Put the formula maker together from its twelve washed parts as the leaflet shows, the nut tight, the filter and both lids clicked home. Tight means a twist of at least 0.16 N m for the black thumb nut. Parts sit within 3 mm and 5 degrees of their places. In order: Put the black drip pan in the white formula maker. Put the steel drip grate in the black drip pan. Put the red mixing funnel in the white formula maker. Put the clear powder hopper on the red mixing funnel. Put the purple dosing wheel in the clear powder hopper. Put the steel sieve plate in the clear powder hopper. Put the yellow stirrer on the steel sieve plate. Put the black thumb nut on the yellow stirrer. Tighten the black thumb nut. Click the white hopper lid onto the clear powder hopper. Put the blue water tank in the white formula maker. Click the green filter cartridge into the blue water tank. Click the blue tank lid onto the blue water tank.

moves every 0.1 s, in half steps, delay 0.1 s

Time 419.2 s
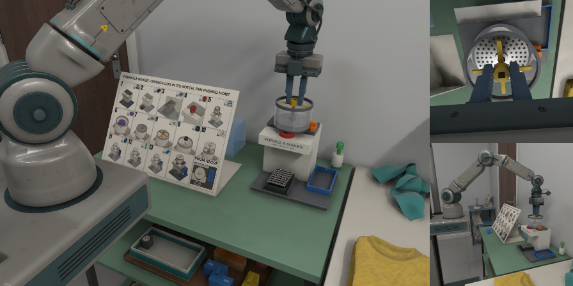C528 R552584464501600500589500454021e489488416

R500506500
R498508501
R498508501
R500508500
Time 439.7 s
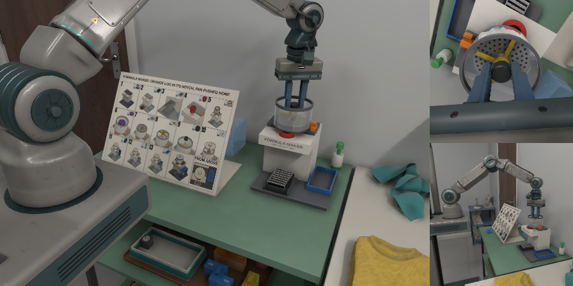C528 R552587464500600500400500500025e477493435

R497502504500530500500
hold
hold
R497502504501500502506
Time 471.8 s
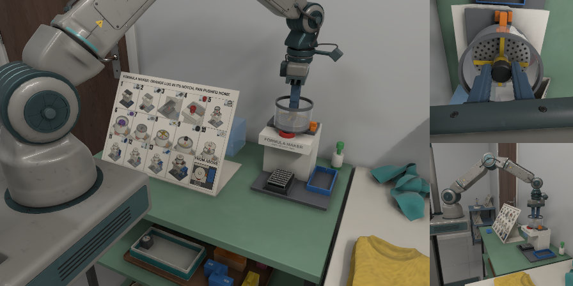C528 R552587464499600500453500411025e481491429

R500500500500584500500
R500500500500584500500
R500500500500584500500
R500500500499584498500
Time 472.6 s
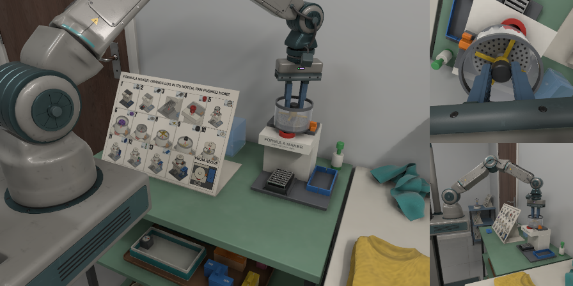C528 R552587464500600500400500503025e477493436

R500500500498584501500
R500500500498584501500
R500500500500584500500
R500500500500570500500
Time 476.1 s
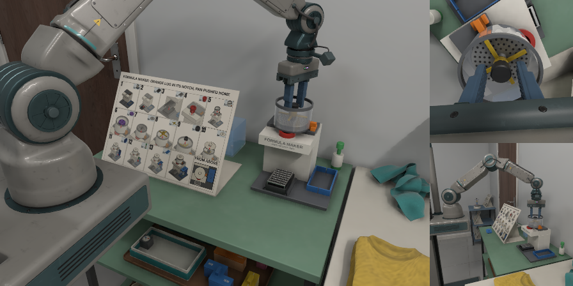C528 R552588464500600500425499434039e480492431

R500500500500436500500
R498500501501436502500
R498500501501434502500
R500500500500434500500
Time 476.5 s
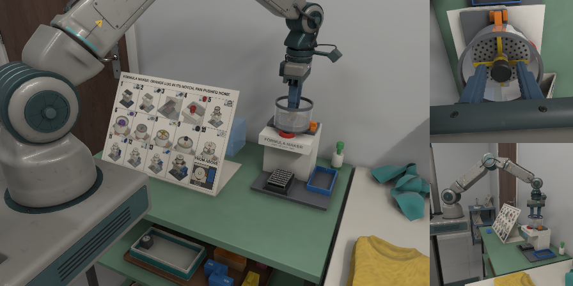C528 R552587464499600500462499407039e482491428

R500500500500434500500
R500500500500436500500
R502498499500436500500
R502500499500436500500
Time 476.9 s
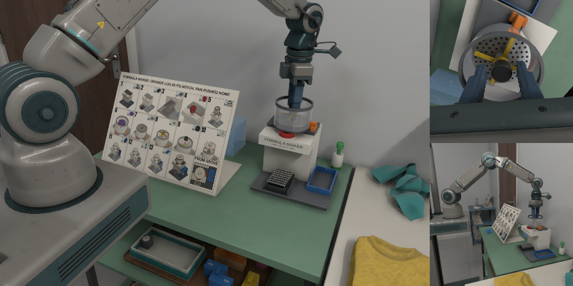C528 R552588464500600499514499401039e484490424

R501500502500434500500
R500500500500434500500
R500498500500448500500
R500498500500472500500
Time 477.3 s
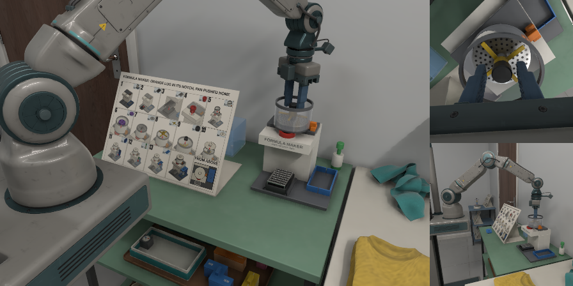C528 R552587464500600499555499416039e486490421

R498500501
hold
hold
hold
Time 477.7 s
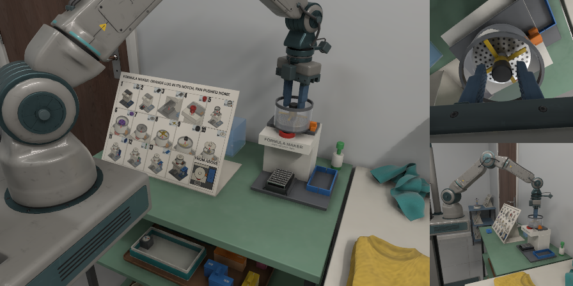C528 R552587464500600499558499419039e486489421

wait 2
R502500499500500500496
hold
R500500500
hold
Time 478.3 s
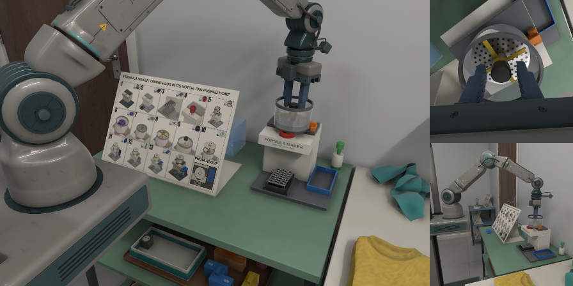C528 R552587464500600499558499419039e486490421

hold
R500500500500500500496
hold
R500500500500500500496
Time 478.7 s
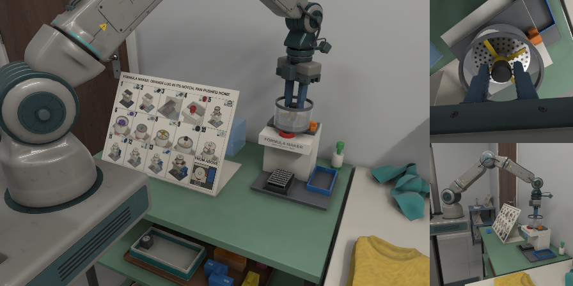C528 R552587464500600499558499419031e486490421

hold
R500500500500500500496
hold
R500500500500500500496
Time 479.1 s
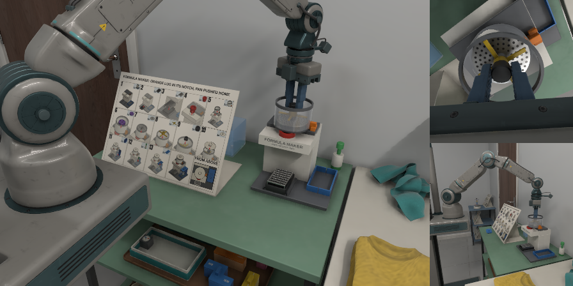C528 R552587464500600499558500419025e486490421

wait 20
R500500500500514500500
R500500500500546500500
R500500500500572500500
R500500500500584500500
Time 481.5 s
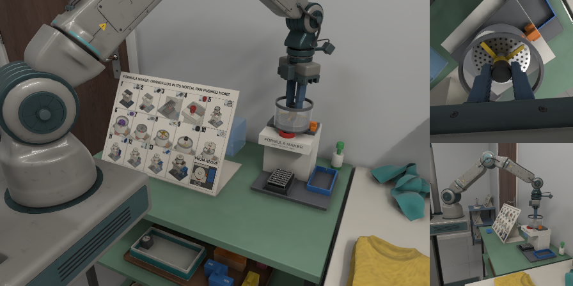C528 R552587464500600499540500408025e486490422

R500500500500584500500
R500500500500584500500
R500500500500584500500
R500500500500584500500
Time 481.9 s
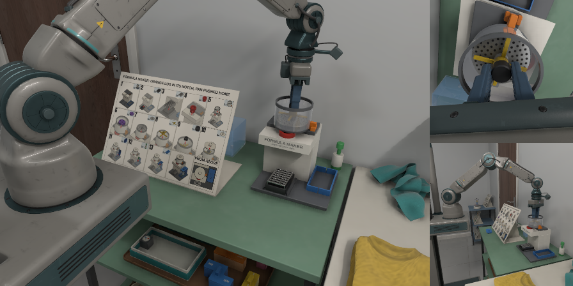C528 R552587464499600500482500402025e483490426

R500500500500584500500
R499500498500584500500
R499500498500584500500
R499500498500584500500
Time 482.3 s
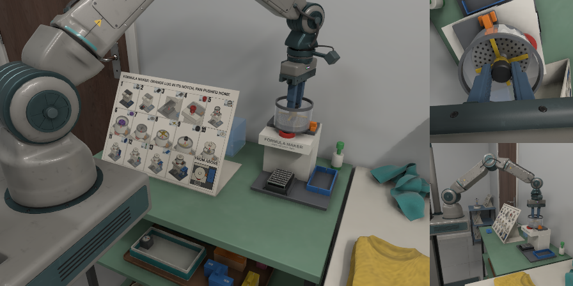C528 R552587464499600500429500429025e481491430

R499500498498584501500
R500500500498584501500
R500500500498584501500
R500500500500584500500
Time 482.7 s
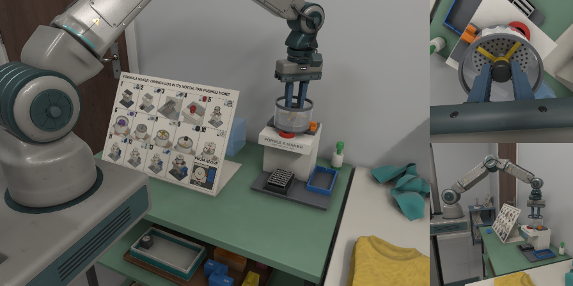C528 R552587464499600500402499481025e478493434

R500500500499584498500
R500500500498584501500
R500500500498584501500
R500500500500584500500
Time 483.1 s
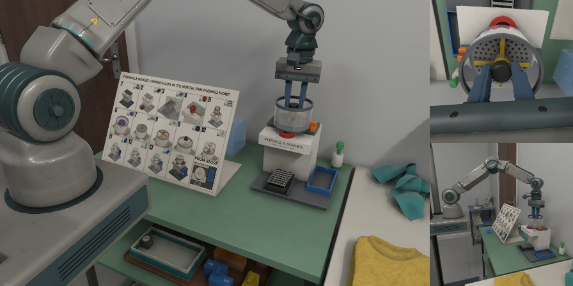C528 R552588464499600500408499540025e476495438

R500500500499584498500
R500500500500570500500
R500500500500538500500
hold
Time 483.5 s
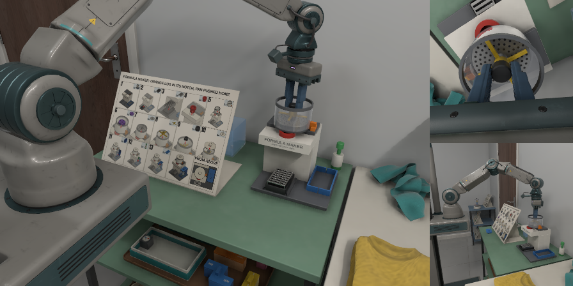C528 R552588464499600501441499581025e474497441

hold
R500500500500500500514
hold
hold
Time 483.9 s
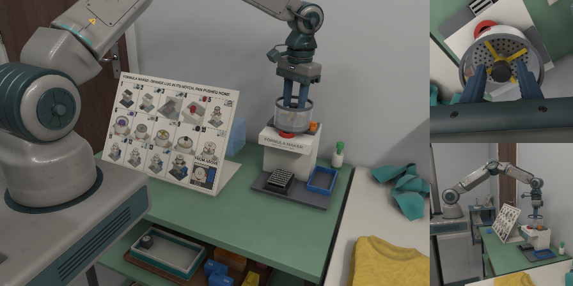C528 R552588464499600500442499581039e473497442

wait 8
R500500500500488500500
R500500500500464500500
R500500500500444500500
R502498499500436500500
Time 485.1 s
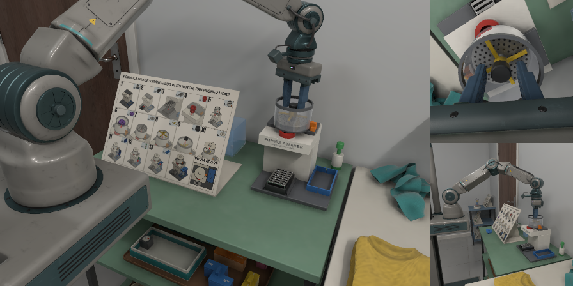C528 R552588464499600500430499571039e474496440

R500498500500434500500
R500498500500434500500
R499500498500434500500
R500500500500436500500
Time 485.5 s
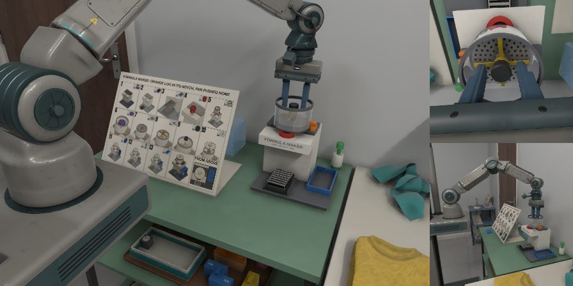C528 R552587464499600500405499532039e476494437

R500500500501436502500
R500500500501436502500
R502500499500434500500
R500500500502434499500
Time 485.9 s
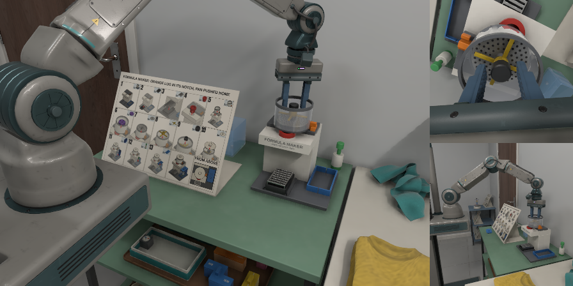C528 R552588464499600500400499492039e478494435

R500500500500436500500
R499500498500436500500
R500500500500434500500
R500500500500434500500
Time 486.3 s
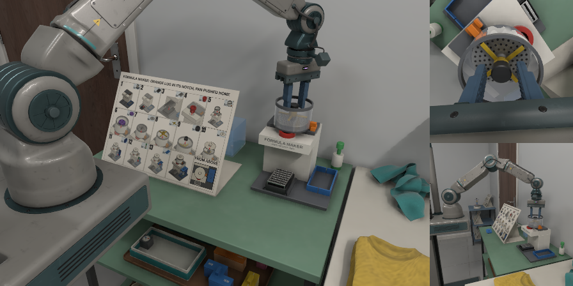C528 R552588464499600500418499443039e480492431

R500498500500436500500
R500498500500436500500
R500500500501436502500
R498502501501434502500
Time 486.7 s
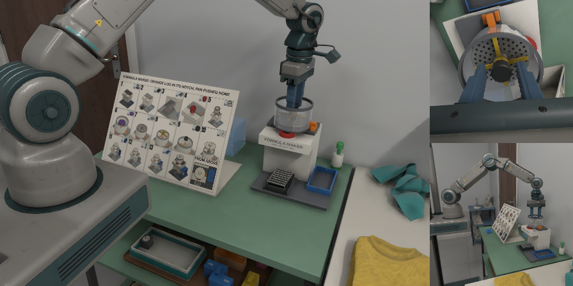C528 R552587464500600499452499412039e482491428

R500500500500434500500
R500500500500436500500
R500498500500436500500
R500500500500436500500
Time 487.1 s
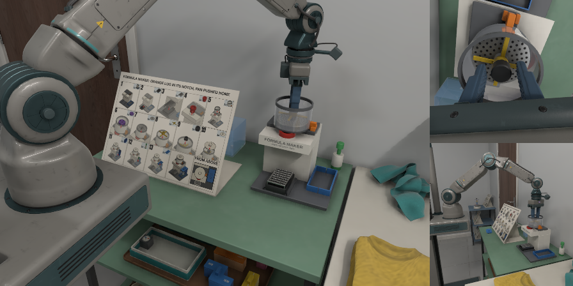C528 R552588464499600499496499400039e484490425

R500500500500434500500
R500500500500434500500
R502500499500436500500
R502500499500448500500
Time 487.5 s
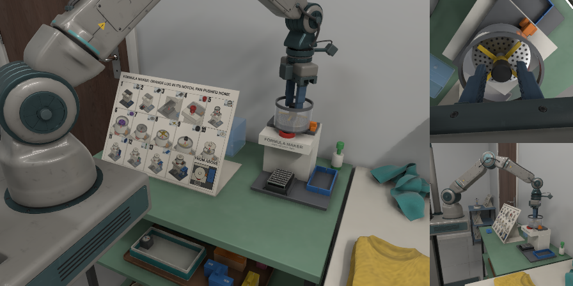C528 R552588464500600499537499407039e485490423

R500500500500470500500
hold
hold
hold
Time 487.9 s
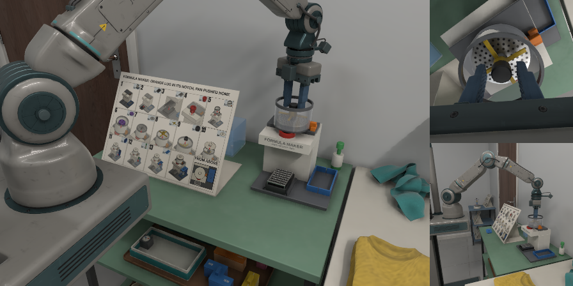C528 R552588464500600499559499419039e486490421

hold
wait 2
R500498500500500500496
hold
R500500500500500500496
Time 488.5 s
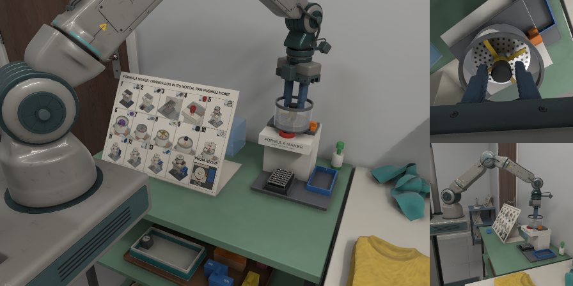C528 R552587464500600499558499419035e486490421

hold
R500500500500500500496
hold
R500500500500500500496
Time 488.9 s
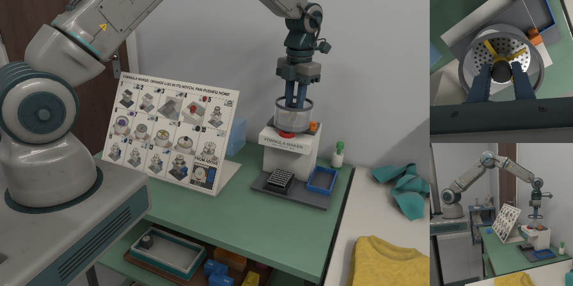C528 R552587464500600499558499419027e486490421

hold
R500500500500500500496
hold
R500500500500500500496
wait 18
R500500500500516500500
R500500500500548500500
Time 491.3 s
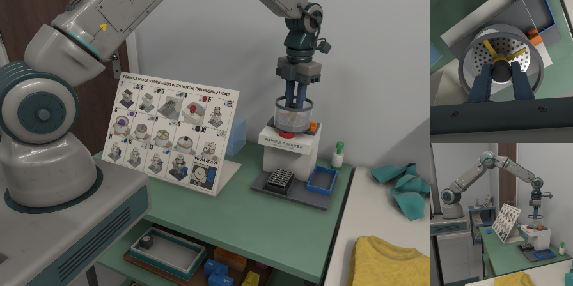C528 R552587464500600499558499418025e486490421

R500500500500572500500
R500500500500582500500
R499500498500584500500
R499500498500584500500
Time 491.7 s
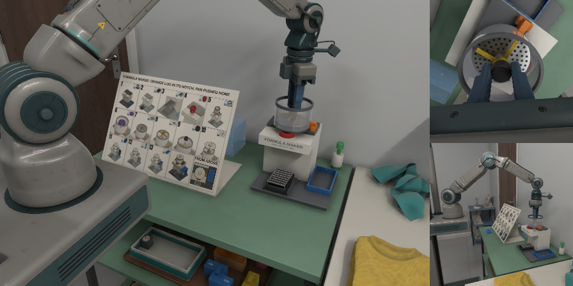C528 R552587464499600499511499401025e485490424

R499500498500584500500
R500500500500584500500
R500500500500584500500
R500500500500584500500
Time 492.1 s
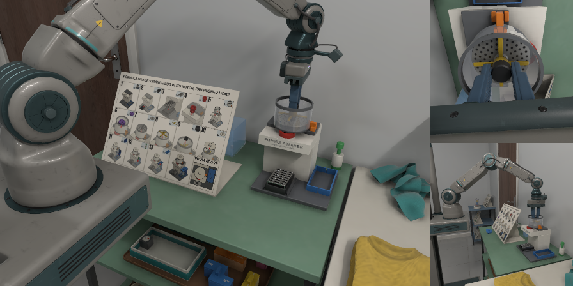C528 R552588464499600500453499411025e482491428

R500500500500584500500
R500500500500584500500
R500500500498584501500
R500500500498584501500
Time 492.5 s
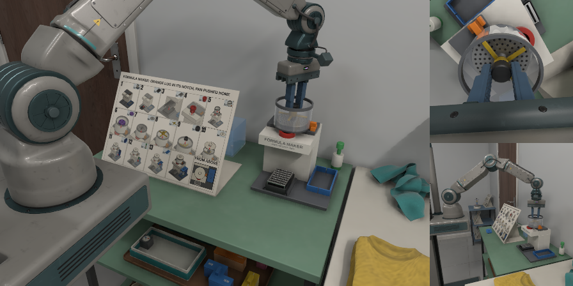C528 R552588464499600500412499453025e480492432

R500500500499584498500
R500500500499584498500
R500500500500584500500
R500500500500584500500
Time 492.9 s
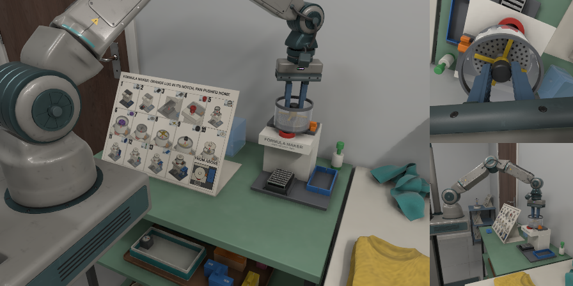C528 R552588464499600500402499518025e476494437

R500500500500584500500
R500500500498584501500
R500500500498584501500
R500500500500570500500
